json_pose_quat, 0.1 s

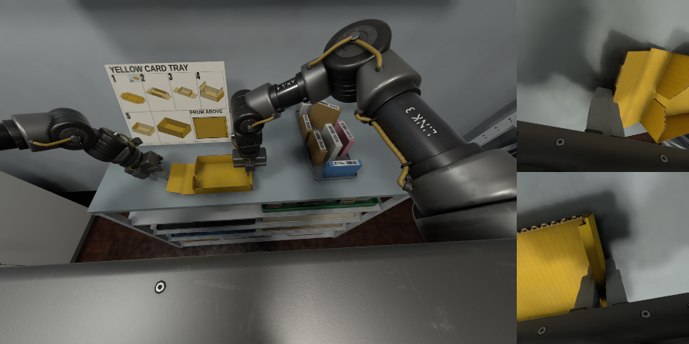R 467 8 17, 0 0 -100, 2 -100 0, 9. L 459 316 24, 1 -42 -91, 2 -91 42, 0. Base. Head -3 58. Camera 117 -3 580, 53 -3 -85, -5 -100 0
{"right": {"position": [0.467, 0.008, 0.017], "rotation": [0.001, -1.000, -0.010, -0.001], "gripper": 0.009}, "left": {"position": [0.459, 0.316, 0.024], "rotation": [0.214, 0.977, 0.013, 0.004], "gripper": 0.000}, "base": [0.000, 0.000, 0.000], "head": [-0.052, 1.014]}

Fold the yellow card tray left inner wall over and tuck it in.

{"right": {"position": [0.467, 0.009, 0.009], "rotation": [0.002, -1.000, -0.009, 0.000], "gripper": 0.000}, "left": {"position": [0.460, 0.310, 0.035], "rotation": [0.215, 0.976, 0.012, 0.002]}}
